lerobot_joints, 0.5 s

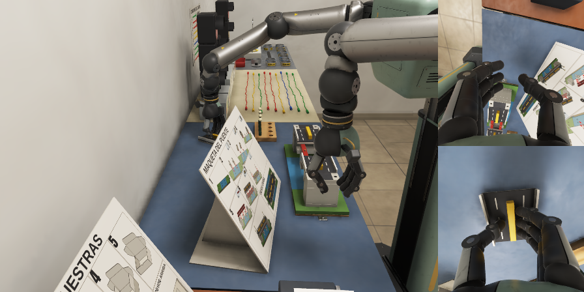R joints 88 23 -126 48 -63 21 -110, 656 -327 30, -3 -4 -100, -64 -77 6, 19, tips 0 -19 145, 23 17 147, 0 17 147, -23 18 147. L joints 130 73 -131 123 -84 10 -43, 391 391 203, -6 0 -100, 100 0 -6, 25, tips 0 22 145, 23 -21 147, 0 -21 147, -23 -21 147. Torso joints 718. Base. Camera 651 1081 636, -1 -90 -43, -100 3 -3
{"right_j1.pos": 88.2, "right_j2.pos": 23.1, "right_j3.pos": -125.9, "right_j4.pos": 48.2, "right_j5.pos": -63.1, "right_j6.pos": 20.9, "right_j7.pos": -109.8, "right_grip.pos": 15, "right_thumb_x.pos": 0.0, "right_thumb_y.pos": -19.4, "right_thumb_z.pos": 145.1, "right_index_x.pos": 23.0, "right_index_y.pos": 17.1, "right_index_z.pos": 146.8, "right_middle_x.pos": 0.0, "right_middle_y.pos": 16.9, "right_middle_z.pos": 147.2, "right_ring_x.pos": -23.0, "right_ring_y.pos": 17.5, "right_ring_z.pos": 146.6, "left_j1.pos": 129.9, "left_j2.pos": 72.6, "left_j3.pos": -130.9, "left_j4.pos": 123.4, "left_j5.pos": -84.2, "left_j6.pos": 10.4, "left_j7.pos": -43.3, "left_grip.pos": 20, "left_thumb_x.pos": 0.0, "left_thumb_y.pos": 22.4, "left_thumb_z.pos": 144.5, "left_index_x.pos": 23.0, "left_index_y.pos": -21.0, "left_index_z.pos": 146.5, "left_middle_x.pos": 0.0, "left_middle_y.pos": -20.7, "left_middle_z.pos": 147.0, "left_ring_x.pos": -23.0, "left_ring_y.pos": -20.8, "left_ring_z.pos": 146.8, "t1.pos": 718.4, "forward.pos": 0.0, "left.pos": 0.0, "turn_left.pos": 0.0}

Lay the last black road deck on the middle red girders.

{"right_j1.pos": 88.1, "right_j2.pos": 22.9, "right_j3.pos": -126.0, "right_j4.pos": 47.9, "right_j5.pos": -63.1, "right_j6.pos": 21.0, "right_j7.pos": -109.9, "right_grip.pos": 0, "right_thumb_x.pos": 0.0, "right_thumb_y.pos": -10.3, "right_thumb_z.pos": 144.3, "right_index_x.pos": 23.0, "right_index_y.pos": 11.8, "right_index_z.pos": 146.1, "right_middle_x.pos": 0.0, "right_middle_y.pos": 11.2, "right_middle_z.pos": 146.4, "right_ring_x.pos": -23.0, "right_ring_y.pos": 12.5, "right_ring_z.pos": 145.9, "left_j1.pos": 129.9, "left_j2.pos": 72.5, "left_j3.pos": -130.9, "left_j4.pos": 123.4, "left_j5.pos": -84.2, "left_j6.pos": 10.4, "left_j7.pos": -43.3, "left_grip.pos": 21, "left_thumb_x.pos": 0.0, "left_thumb_y.pos": 23.1, "left_thumb_z.pos": 144.6, "left_index_x.pos": 23.0, "left_index_y.pos": -21.1, "left_index_z.pos": 147.1, "left_middle_x.pos": 0.0, "left_middle_y.pos": -21.2, "left_middle_z.pos": 147.1, "left_ring_x.pos": -23.0, "left_ring_y.pos": -21.2, "left_ring_z.pos": 146.9, "t1.pos": 718.3, "forward.pos": -0.1, "left.pos": 0.0, "turn_left.pos": 0.0}
